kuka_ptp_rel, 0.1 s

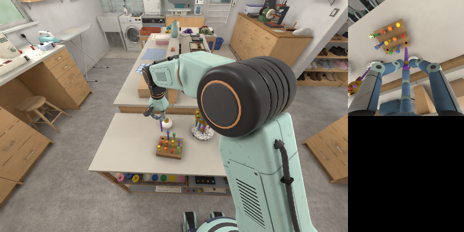R joints -31 28 82 -5 63 2, 475 281 250, 1 0 -100, 86 51 1, 14, tips 0 -14 146, 13 8 146, -13 7 146. Torso joints 274. Base. Camera 51 210 742, 66 0 -75, 0 -100 0

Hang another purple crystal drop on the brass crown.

PTP_REL {A1 1.04, A2 -2.01, A3 1.11, A4 0.17, A5 0.81, A6 -1.17}
GRIP(0.3)
